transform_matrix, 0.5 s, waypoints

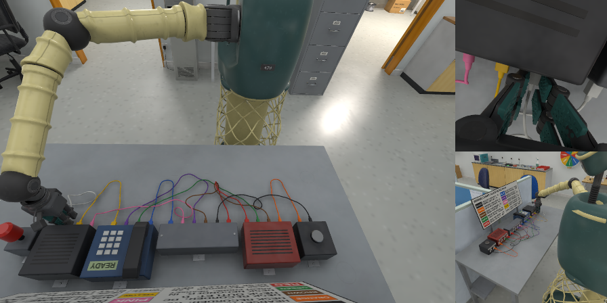R 732 -743 865, -1 0 -100, 1 -100 0, 15. Base. Camera 1024 -234 1593, -64 7 -77, 3 100 6
matrix: 1.000 0.009 -0.008 0.732 0.009 -1.000 0.002 -0.743 -0.008 -0.002 -1.000 0.865; gripper: 0.015
base: 0.000 0.000 0.000

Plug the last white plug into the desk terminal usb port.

matrix: 1.000 0.013 -0.001 0.743 0.013 -1.000 0.003 -0.742 -0.001 -0.003 -1.000 0.867; gripper: 0.000
